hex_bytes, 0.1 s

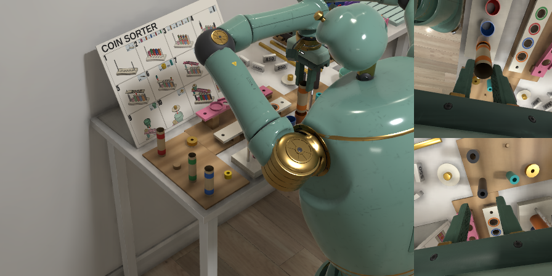R 276 1100 1669, 0 100 0, 64 0 -77, 40. L 252 1062 1483, 0 100 0, -65 0 76, 26. Base. Camera 1241, 0 64 76, 100 0 0

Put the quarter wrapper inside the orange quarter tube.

800800800800800800A31800800800800800800C53800800800
